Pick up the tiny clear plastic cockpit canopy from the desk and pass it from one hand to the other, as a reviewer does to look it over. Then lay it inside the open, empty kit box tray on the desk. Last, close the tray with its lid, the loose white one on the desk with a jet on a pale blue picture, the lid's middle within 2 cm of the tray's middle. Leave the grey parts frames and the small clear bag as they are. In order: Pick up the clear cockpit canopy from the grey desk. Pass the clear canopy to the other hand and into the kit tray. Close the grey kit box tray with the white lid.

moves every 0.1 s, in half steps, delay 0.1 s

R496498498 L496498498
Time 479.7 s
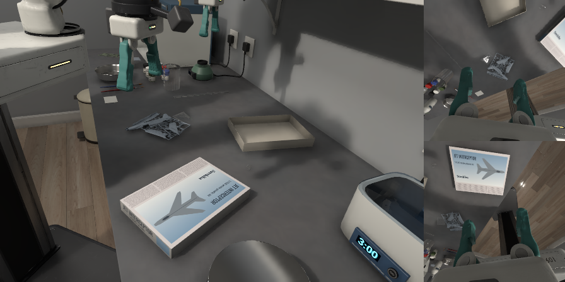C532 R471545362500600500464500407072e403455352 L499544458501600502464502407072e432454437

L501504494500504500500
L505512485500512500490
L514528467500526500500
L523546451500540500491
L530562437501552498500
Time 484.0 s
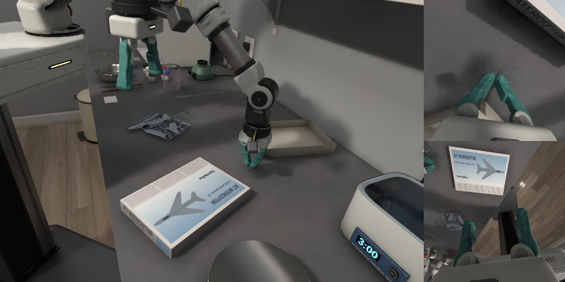C532 R471545362500600500464500407072e403455352 L531616403502600498413502549000e473513424

L493502501
L485500504
L478500510
L471500516
L471500518
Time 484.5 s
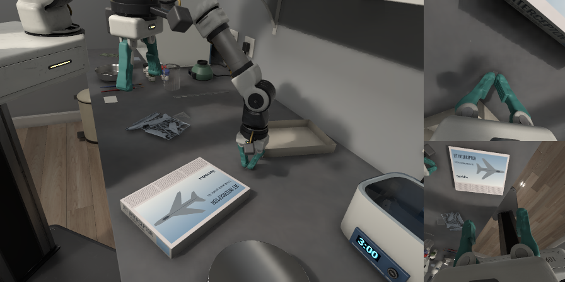C532 R471545362500600500464500407072e403455352 L529617403502600499413503549000e473512424

L472500519
L472500519
L470500520
L470500520500496500500
L470500520501490503500
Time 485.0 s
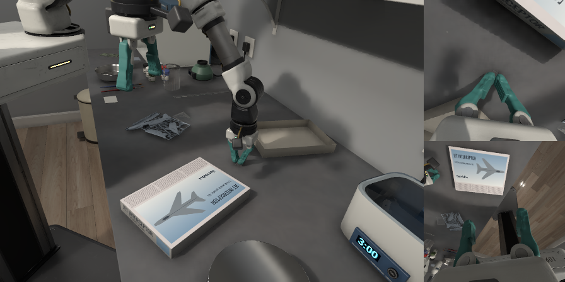C532 R471545362500600500464500407072e403455352 L523617408503600498413503549000e473506427

L471500518501482503500
L469500515500476500500
L468500514500474500500
L466500514502472501500
L468500512501472503500
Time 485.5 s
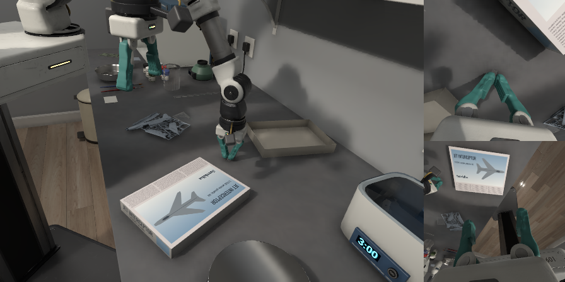C532 R471545362500600500464500407072e403455352 L516617412503600499407503535000e472501429

L469500511499472502500
L467502510500472500500
L467502510500472500500
L466502507502474501500
L466502507499474502500
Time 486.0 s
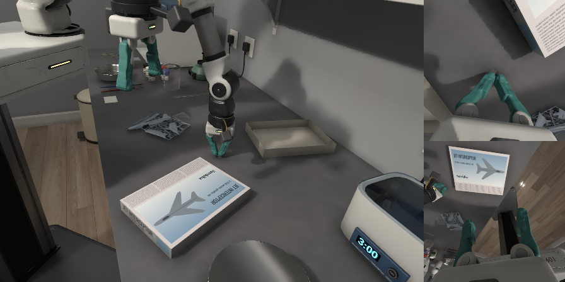C532 R471545362500600500464500407072e403455352 L509616415503600499401503512000e471496428

L465502505500474500500
L465502506500472500500
L463504504502472501500
R498498499 L466504503501472503500
L466502503501474503500
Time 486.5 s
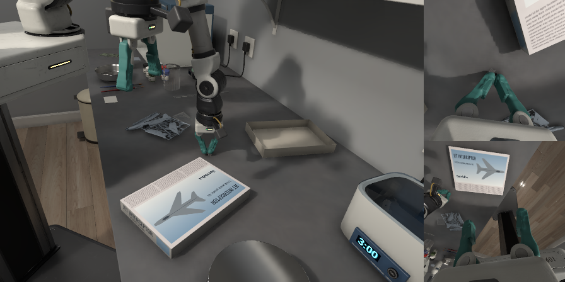C532 R471545362500600500464500407072e403455352 L501616417503600500401503489000e469492426

L469498502500474500500
L466498498500474500500
L467498496500474500500
L467498496500472500500
L467498496500472500500
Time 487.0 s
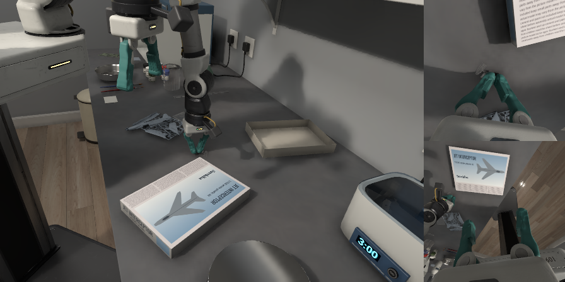C532 R471545362500600500464500407072e403455352 L493617417502600501406502467000e468490423

L467498495500474500500
L467496495500474500500
L466498492500472500500
L466498492500472500500
L467498490500474500500
